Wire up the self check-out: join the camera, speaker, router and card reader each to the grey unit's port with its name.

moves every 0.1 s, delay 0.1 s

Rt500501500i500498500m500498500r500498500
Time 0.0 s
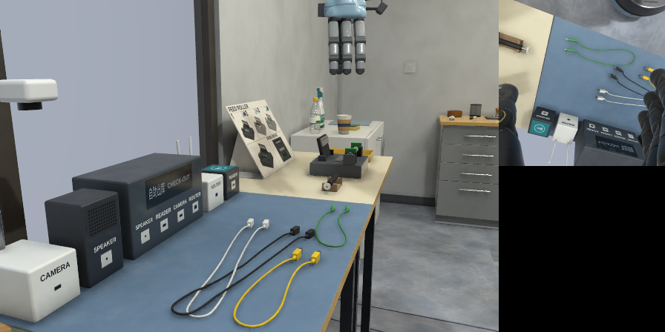C512 R560492529500600500490500401153t500408676i530590678m500590678r470590678e633384448

Rt500494496
Rt500509503i500481506m500481506r500481506
Rt500521507i500481505m500481505r500481505
Rt500524508i500481505m500481505r500481505
Rt500520505i500480503m500480503r500480503
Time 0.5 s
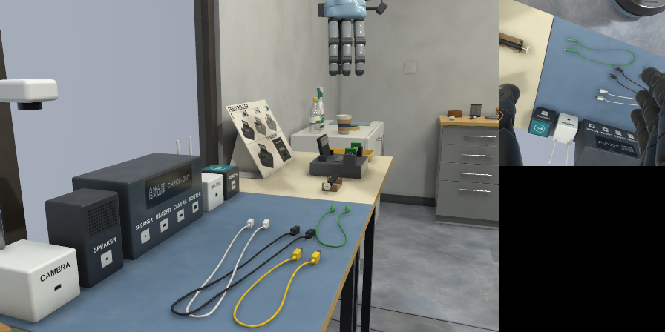C512 R560492529500600500490500401132t500418679i530573683m500573683r470573683e633384448

Rt500513503i500480502m500480502r500480502
Rt500511501i500480501m500483501r500480501
Rt500510501i500480500m500488500r500480500
Rt500509500i500481499m500491499r500481499
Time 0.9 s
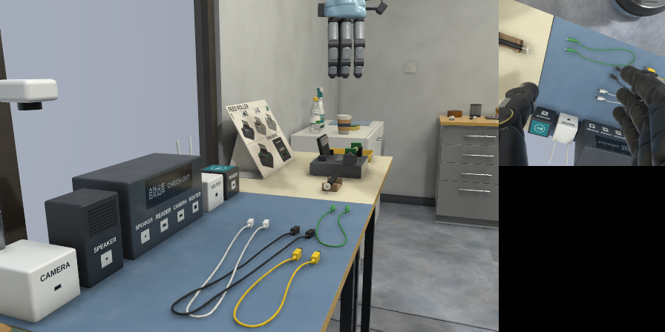C512 R560492529500600500490500401097t500433683i530553685m500553685r470553685e633384448

Rt500510499i500481498m500493498r500481498
Rt500511498i500481497m500494498r500481497
Rt500512498i500481496m500494498r500481496
Rt500513497i500482495m500494498r500482495
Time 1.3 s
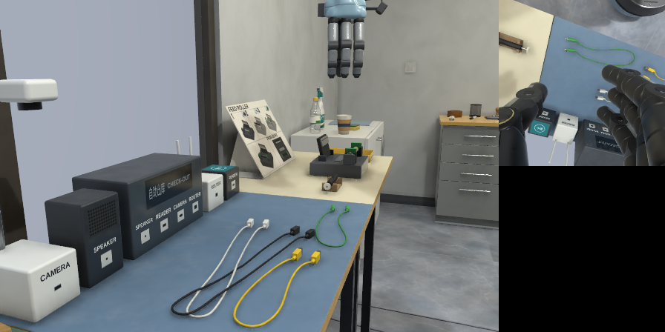C512 R560492529500600500490500401073t500447682i530527683m500542683r470527683e633384448

R499501500t500513496i500482494m500494497r500482494
R496506499500503501500t500513495i500483493m500494497r500483493
R491513497501505502500t500511495i500483492m500494497r500483492
R486522495502509502500t500507497i500484492m500495498r500484492
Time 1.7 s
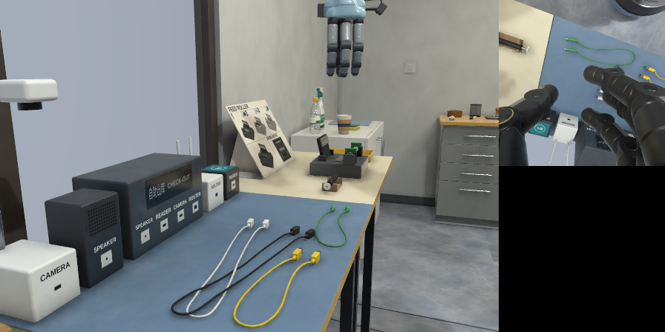C512 R559493529499600500487500401050t500462678i530505676m500535680r470505676e632385448

R481528494502511503500i500484491r500484491
R478533493502513504500i500485490r500485490
R477536493503514505500t500501500i500488491r500488491
R476536492503515505500i500492492r500492492
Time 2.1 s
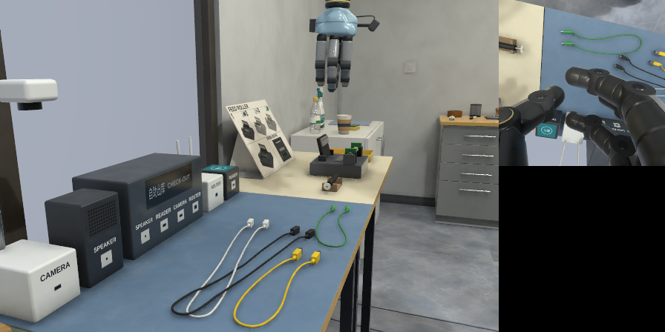C512 R552503527496600503474502403042t500466676i530488666m500531678r470488666e629386450

R475536492503515505500i500495494r500495494
R476536493503515505500i500496494r500496494
R476536493503515505500i500497494r500497494
R476536491503514505500i500497495r500497495
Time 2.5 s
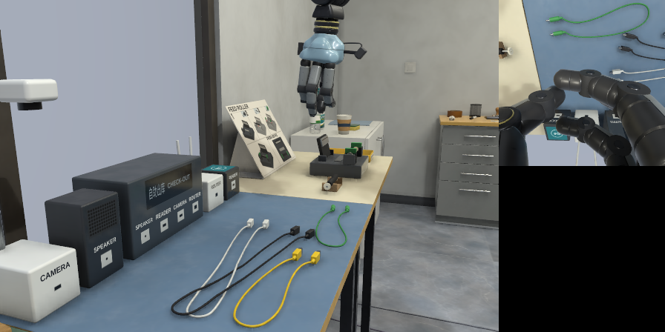C512 R541520524490599509452503412041t500467676i530479656m500531678r470479656e620390453

R475536492503514505500i500498495r500498495
R476536492503515505500i500498495r500498495
R476535492503515505500i500498495r500498495
R477534492503514505500i500498495r500498495
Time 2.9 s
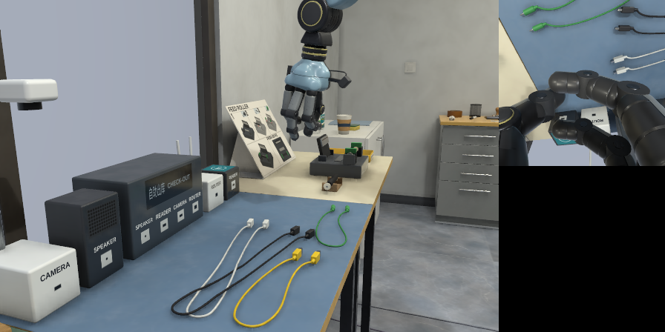C512 R532535521487598514435502424041t500467676i530476650m500531678r470476650e609394455

R480531493503512504500i500499495r500499495
R485525495502510503500i500499495r500499495
R489517497502507503500i500499495r500499495
R494508499i500499495r500499495
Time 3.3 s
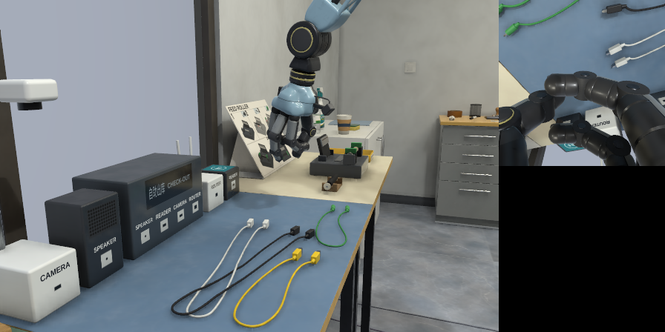C512 R525545518485597519424501435041t500467676i530475644m500531678r470475644e601398454

Ri500499495r500499495
R500500500500500500500i500499495r500499495
Ri500500495r500500495
Ri500500495r500500495
R499501499501501500500i500500495r500500495
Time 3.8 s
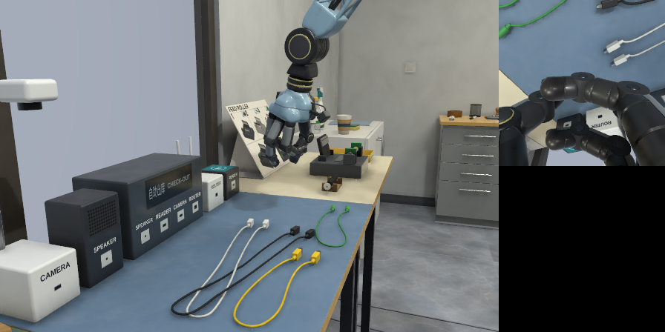C512 R523548518484597520422500437041t500467676i530473636m500531678r470473636e599399454

R496503498502504500500i500500494r500500494
R492506495503507501500i500500494r500500494
R489509492504510501500t500501500i500500494r500500494
R488512491505513501500t500504498i500500494r500500494
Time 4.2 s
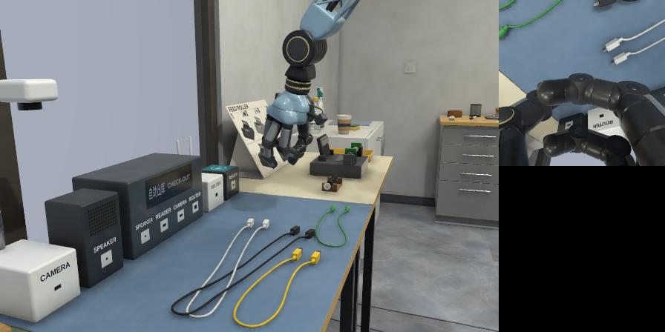C512 R521549517484596524418501442040t500468675i530473628m500531678r470473628e593400449

R486514489506515501500t500505497i500501495r500501495e467510473
R484514489506515501500t500503498i500501495r500501495
R485514490506515501500t500502497i500501495r500501495e466514471
R484514489507515501500e465517468
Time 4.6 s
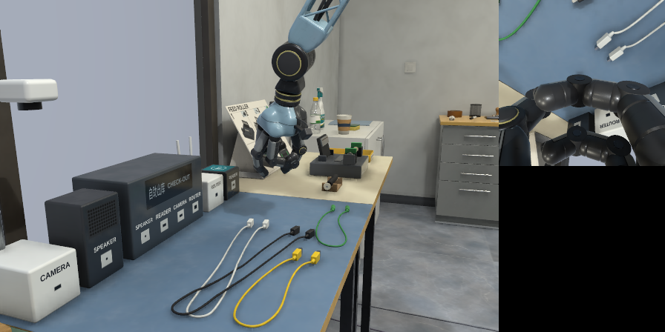C512 R516555513489594533408503460036t500472673i530474622m500531678r470474622e580405438

R485515489507516501500t500502497
R484515489507516501500t500503497
R484515490507515501500t500504497
R484515490507515501500t500504497
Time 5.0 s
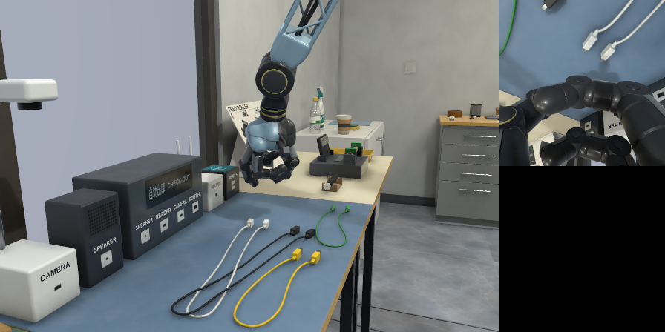C512 R509561509496590543402504482033t500475669i530475619m500531678r470475619e566413425

R485515489507515501500t500502498
R485515489507515501500
R485515489506515501500
R485514491506515501500
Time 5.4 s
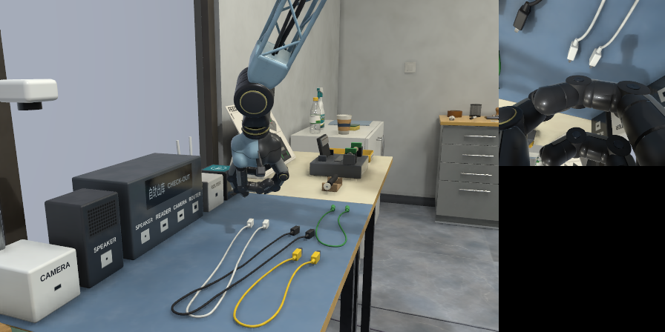C512 R504566506503587550400503500030t500478667i530475619m500531678r470475619e557422414

R486514492506514501500
R488512492505511501500
R491509494504508500500
R495504497502505500500
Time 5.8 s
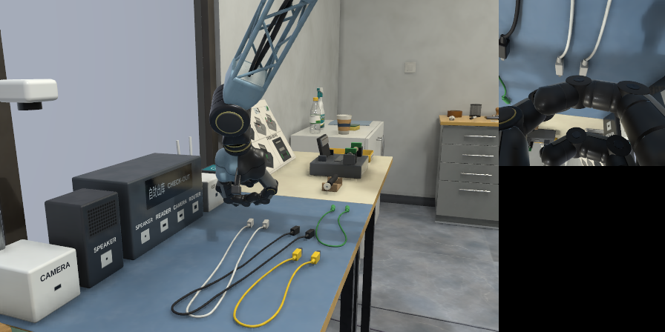C512 R498572502512583555402501521030t500478667i530475619m500531678r470475619e547435403

hold
hold
R501500500
hold
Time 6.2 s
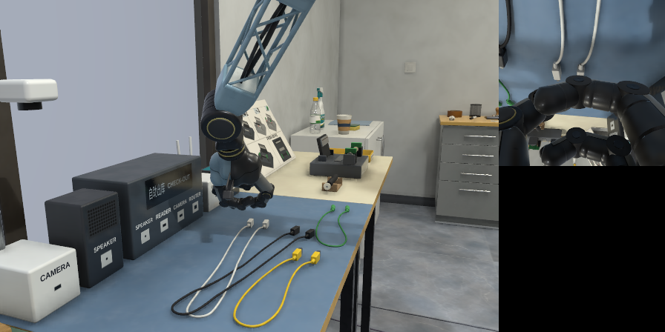C512 R498572501514582555403501524030t500478667i530475619m500531678r470475619e546436402

Ri500502509
Ri500506512
Ri500507512
Ri500508512
Ri500508512
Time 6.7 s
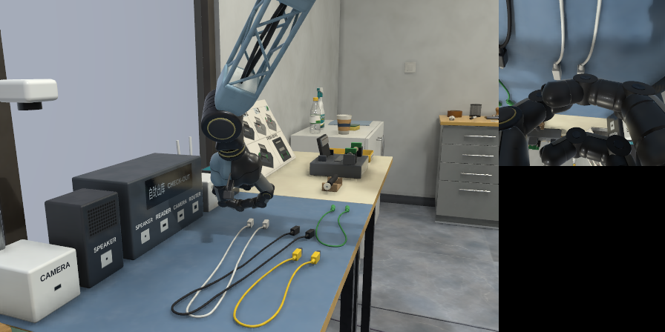C512 R498572501514582555403501524030t500478667i530480631m500531678r470475619e546436402

Ri500509512
Ri500510511
Ri500511511
Ri500511510
